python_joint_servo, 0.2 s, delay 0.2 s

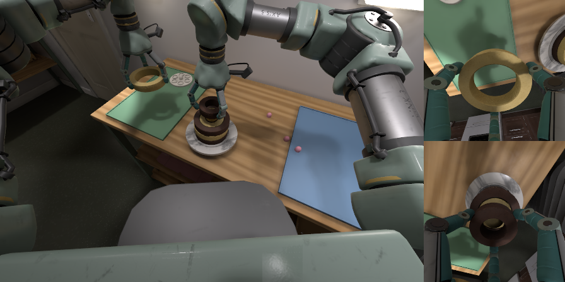R joints 101 16 -85 95 -120 119 75, 476 -24 176, 0 0 -100, -81 58 0, 77, tips 0 -47 146, 40 22 146, -41 23 146. L joints 110 23 -107 61 -106 111 -106, 619 198 196, 0 0 -100, -26 -96 0, 118, tips 0 68 148, 58 -33 148, -57 -33 148. Torso joints 305. Base. Camera 100 -3 510, 58 -3 -81, -5 -100 0
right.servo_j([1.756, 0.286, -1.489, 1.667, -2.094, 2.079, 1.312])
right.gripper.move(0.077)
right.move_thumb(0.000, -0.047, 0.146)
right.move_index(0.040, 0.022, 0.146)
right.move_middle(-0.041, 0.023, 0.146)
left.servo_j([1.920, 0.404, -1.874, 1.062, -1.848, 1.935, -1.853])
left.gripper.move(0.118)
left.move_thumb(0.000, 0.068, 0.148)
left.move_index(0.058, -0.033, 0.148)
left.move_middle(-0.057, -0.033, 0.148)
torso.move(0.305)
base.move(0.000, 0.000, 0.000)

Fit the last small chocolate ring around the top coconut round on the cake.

right.servo_j([1.731, 0.289, -1.494, 1.684, -2.107, 2.062, 1.332])
right.gripper.move(0.062)
right.move_thumb(0.000, -0.041, 0.146)
right.move_index(0.031, 0.016, 0.144)
right.move_middle(-0.031, 0.017, 0.145)
left.gripper.move(0.103)
left.move_thumb(0.000, 0.053, 0.149)
left.move_index(0.037, -0.021, 0.149)
left.move_middle(-0.037, -0.022, 0.149)
